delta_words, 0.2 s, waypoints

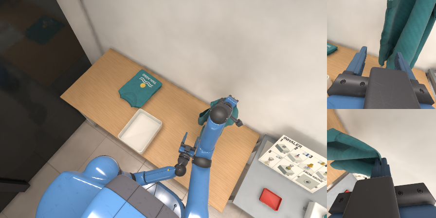R 342 864 438, 53 62 59, 42 -79 45, 3. L 177 1189 353, 38 7 92, 92 -1 -38, 66. Base. Camera 2388, 0 91 42, 100 0 0

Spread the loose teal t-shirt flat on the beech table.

R right 0 close 3 L right 2 down 2 away 6 cw 2 close 12 B500500500
